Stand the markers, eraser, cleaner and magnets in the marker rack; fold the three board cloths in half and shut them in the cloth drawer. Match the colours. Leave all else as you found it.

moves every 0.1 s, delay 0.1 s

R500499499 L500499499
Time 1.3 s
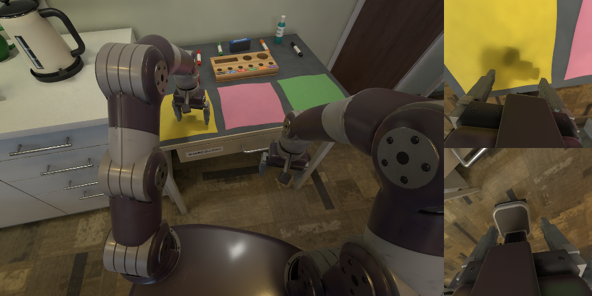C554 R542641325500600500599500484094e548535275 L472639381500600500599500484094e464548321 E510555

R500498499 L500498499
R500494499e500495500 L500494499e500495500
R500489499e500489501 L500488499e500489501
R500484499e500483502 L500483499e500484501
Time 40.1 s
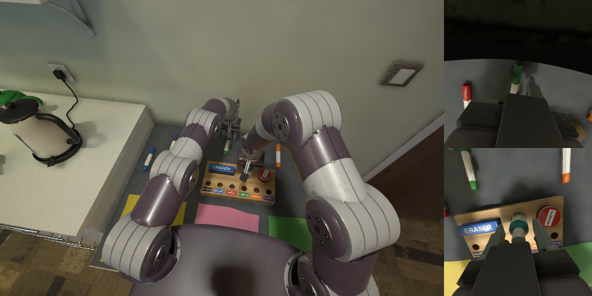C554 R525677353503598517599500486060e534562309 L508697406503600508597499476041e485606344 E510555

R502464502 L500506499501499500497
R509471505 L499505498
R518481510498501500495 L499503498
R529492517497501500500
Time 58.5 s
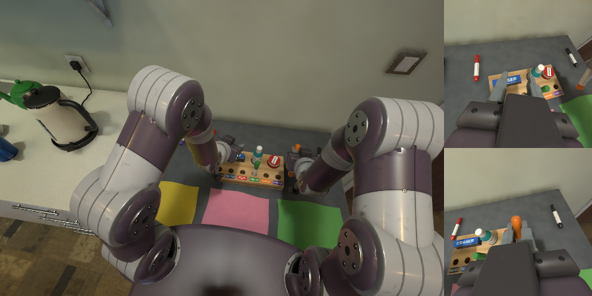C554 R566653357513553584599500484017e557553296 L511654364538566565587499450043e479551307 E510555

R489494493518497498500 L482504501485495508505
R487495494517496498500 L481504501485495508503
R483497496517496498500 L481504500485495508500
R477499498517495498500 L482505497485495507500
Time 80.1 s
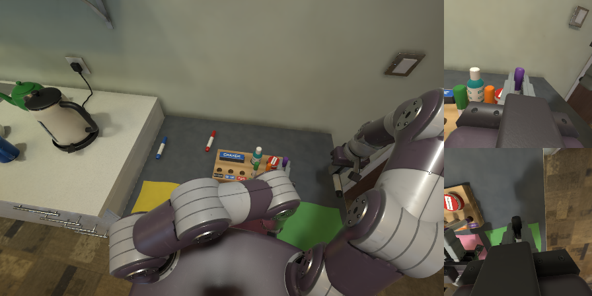C554 R602664341501600507599500485017e577553299 L559665353532495594595500468018e526601292 E510555

Le482507493
Le482507493
Le482507493
Le482507493
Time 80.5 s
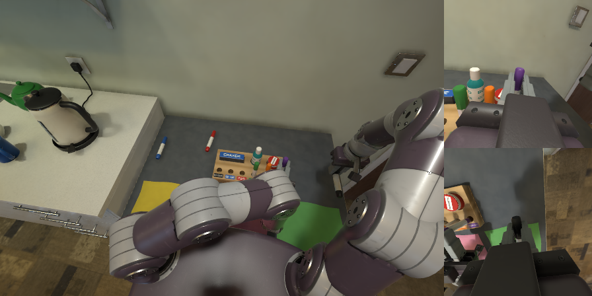C554 R602664341501600507599500485017e577553299 L559665353532495594595500468018e526601292 E510555

hold
hold
hold
L499500499
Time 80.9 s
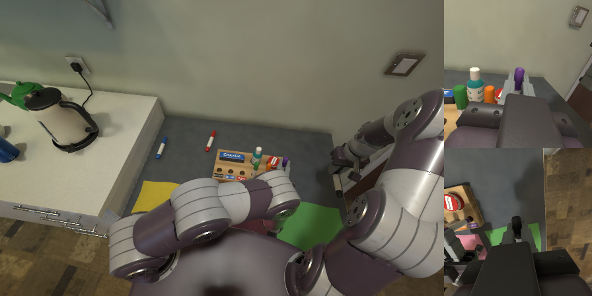C554 R602664341501600507599500485017e577553299 L559665353532495594595500468018e526601292 E510555

L499500500
L499501500
L499503500
L499504500
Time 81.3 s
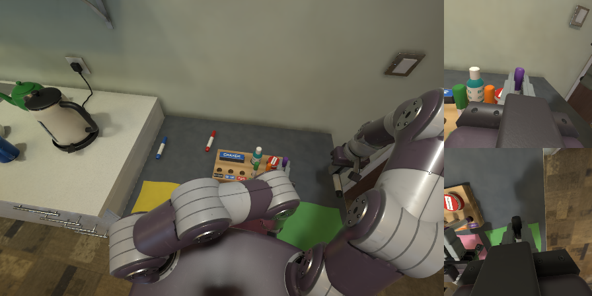C554 R602664341501600507599500485017e577553299 L559666353532495595595500468018e526602293 E510555

L499505499
L498505499
L498505499
L499505499
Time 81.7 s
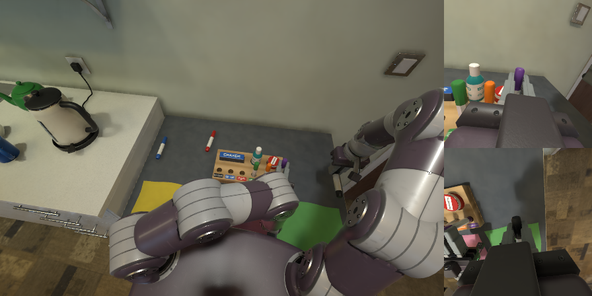C554 R602664341501600507599500485017e577553299 L559668353532495595595500468018e526604293 E510555

L499505499
L499505499
L499505499
L499504499
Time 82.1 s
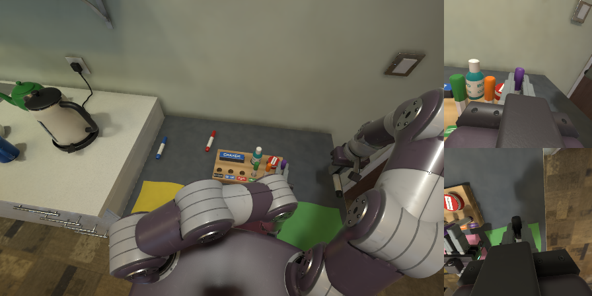C554 R602664341501600507599500485017e577553299 L559671353532495595595500468018e526606293 E510555

L499502500
L499501500
L499499499
hold
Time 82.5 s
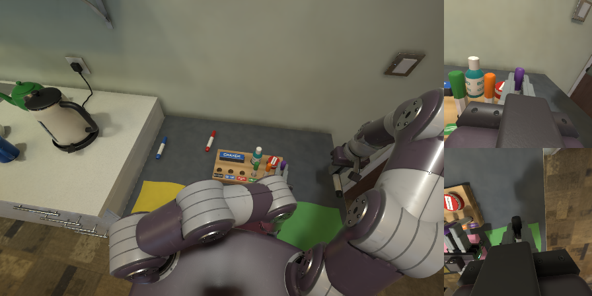C554 R602664341501600507599500485017e577553299 L559672353532495594595500468018e526608293 E510555

hold
hold
hold
hold
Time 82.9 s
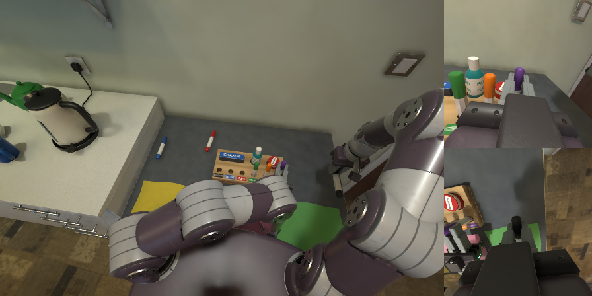C554 R602664341501600507599500485017e577553299 L559672353532495594595500468018e526608293 E510555

L499499500500500500515
L499499500500500500514
hold
hold
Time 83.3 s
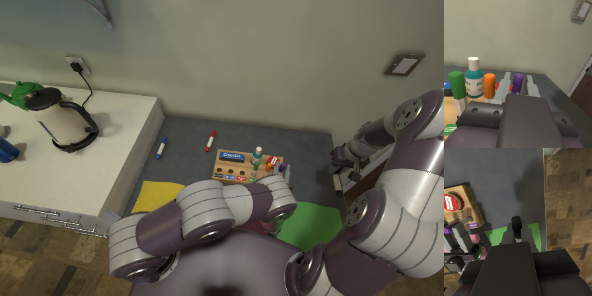C554 R602664341501600507599500485017e577553299 L559672353532495594595500468032e526608293 E510555

hold
L498496499
L498491498
L498483498
